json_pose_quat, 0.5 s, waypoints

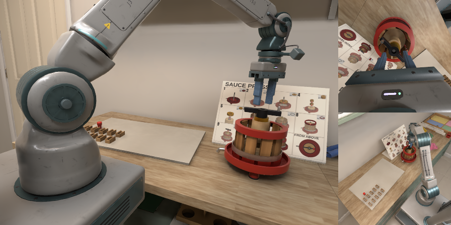R 515 -360 234, 0 0 -100, -78 63 0, 46. Base. Camera -193 -337 344, 89 38 -24, 41 -91 4
{"arm": {"position": [0.515, -0.360, 0.234], "rotation": [0.001, -0.433, 0.902, 0.000], "gripper": 0.046}, "base": [0.000, 0.000, 0.000]}

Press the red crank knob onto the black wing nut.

{"arm": {"position": [0.510, -0.217, 0.250], "rotation": [0.002, -0.622, 0.783, 0.002]}, "base": [0.000, 0.000, 0.001]}
